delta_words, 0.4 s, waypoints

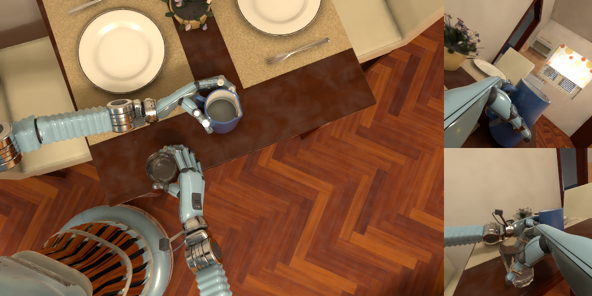R -146 1088 81, -75 61 26, 24 -12 96, 68, tips 17 45 129, 25 131 128, 6 129 128, -11 126 122, -28 129 106. L -2 1071 227, 77 23 -59, -62 4 -79, 88, tips 15 -38 129, 24 -142 128, 6 -143 128, -12 -142 122, -28 -142 106. Camera 1148, 0 99 12, 100 0 0

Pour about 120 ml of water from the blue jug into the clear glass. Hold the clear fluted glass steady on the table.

R right 0 tipaway 0 close 15t501512500i499484499m500492500r500500500l500500500 L right 8 down 14 near 6 ccw 1 close 14t502482501i499516502m500509500r500505501
